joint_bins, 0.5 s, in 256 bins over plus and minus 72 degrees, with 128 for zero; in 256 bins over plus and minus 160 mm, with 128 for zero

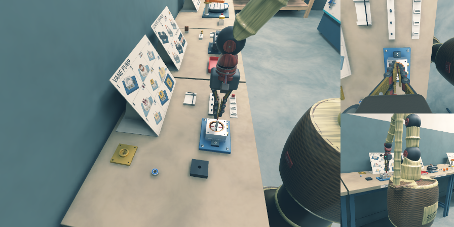R joints 11 4 33 108 0 34 82, 482 -88 107, 1 0 -100, -100 6 -1, 3. Torso joints 277. Camera 585 487 613, 11 -73 -67, -99 -11 -4

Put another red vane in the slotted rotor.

128 130 130 127 128 125 133 0 128
